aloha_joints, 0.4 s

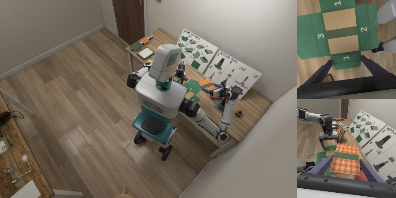R joints -2 55 33 129 -83 88 -20, 399 -285 229, 49 59 -64, 77 -64 0, 107. L joints 62 10 -71 90 -119 101 -34, 428 -5 12, 0 -1 -100, -95 30 0, 121. Torso joints 316. Base. Camera -552 -260 1365, 44 27 -85, 51 -86 -1
[1.073, 0.167, -1.248, 1.573, -2.071, 1.770, -0.601, 0.94, -0.026, 0.958, 0.582, 2.248, -1.442, 1.530, -0.355, 0.84, 0.316, 0.000, 0.000, 0.000]

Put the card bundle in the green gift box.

[1.070, 0.168, -1.250, 1.569, -2.073, 1.765, -0.604, 0.90, -0.125, 0.820, 0.380, 2.235, -1.534, 1.457, -0.649, 0.79, 0.316, 0.000, 0.000, 0.000]
